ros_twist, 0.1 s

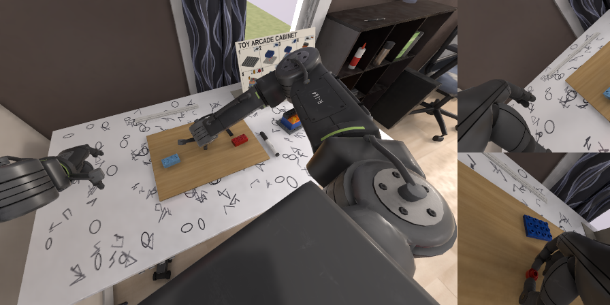R 532 -199 726, 0 0 -100, 88 -48 -1, 5, tips 15 26 90, 16 50 91, 5 37 58, -8 34 52, -17 33 47. L 478 122 904, 17 -3 -99, -97 17 -17, 81, tips 12 8 104, 20 -86 105, 5 -87 105, -9 -34 55, -18 -33 50. Base. Head -33 55. Camera 114 -40 1284, 48 -32 -82, -55 -84 0

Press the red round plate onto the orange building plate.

right_twist: {linear: {x: 0.000, y: 0.000, z: 0.006}, angular: {x: 0.00, y: 0.00, z: 0.00}}
right_gripper: {position: 0.000}
right_thumb: {thumb_x: 0.000, thumb_y: 0.000, thumb_z: 0.000}
right_index: {index_x: -0.004, index_y: -0.012, index_z: 0.005}
right_middle: {middle_x: 0.000, middle_y: 0.000, middle_z: -0.016}
right_ring: {ring_x: 0.000, ring_y: -0.001, ring_z: -0.012}
right_little: {little_x: 0.000, little_y: 0.000, little_z: -0.009}
left_twist: {linear: {x: 0.000, y: 0.000, z: 0.000}, angular: {x: 0.00, y: 0.00, z: 0.00}}
left_gripper: {position: 0.081}
left_thumb: {thumb_x: 0.000, thumb_y: 0.000, thumb_z: 0.000}
left_index: {index_x: 0.000, index_y: 0.000, index_z: 0.000}
left_middle: {middle_x: 0.000, middle_y: 0.000, middle_z: 0.000}
left_ring: {ring_x: 0.000, ring_y: 0.000, ring_z: 0.000}
left_little: {little_x: 0.000, little_y: 0.000, little_z: 0.000}
cmd_vel: {linear: {x: 0.000, y: 0.000}, angular: {z: 0.00}}
head: {pan: 0.00, tilt: 0.00}
